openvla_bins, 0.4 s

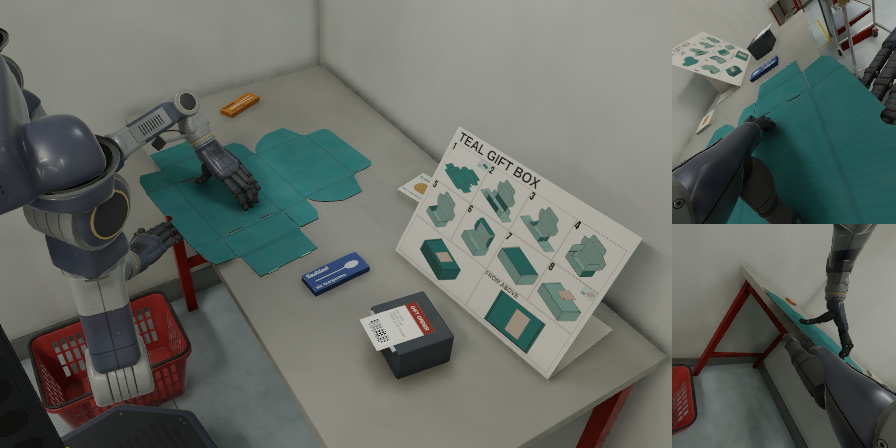R -413 94 1463, 11 48 87, 28 -86 43, 28, tips 55 104 74, 26 140 101, 4 153 102, -17 143 100, -40 123 85. L -274 -64 1558, 2 75 66, -79 -39 47, 96, tips 16 37 106, 21 -130 107, 4 -132 107, -13 -131 104, -31 -125 83. Base. Camera 1774, 0 -75 -66

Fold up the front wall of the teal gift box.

134 116 115 126 128 129 75 128 128 128 128 128 128 128 129 127 127 129 127 128 127 129 128 128 127 128 128 128 255 127 128 129 128 128 128 128 129 128 128 128 128 128 128 128 128 128 128
